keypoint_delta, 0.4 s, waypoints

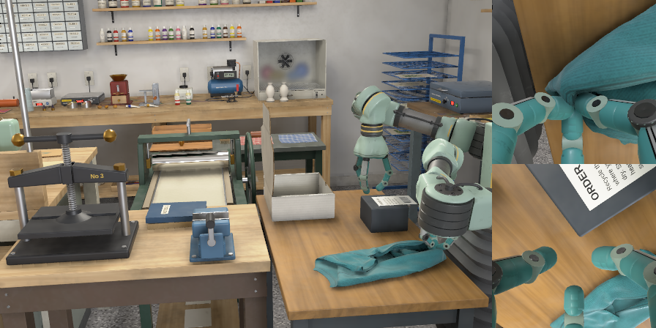R 335 480 1440, 0 100 0, 48 0 -88, 34, tips 0 -25 147, 22 13 146, -22 13 147. L 468 588 1262, 0 100 0, -88 0 -47, 0, tips 0 9 144, 5 -6 142, -5 -5 143. Base. Camera 622, -1 27 96, 100 3 0

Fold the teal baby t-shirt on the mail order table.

R500500500503500496498500504t500500500i500500500m500500500 L499501499475500488528499516t500514503i516495505m485493504 B500501500
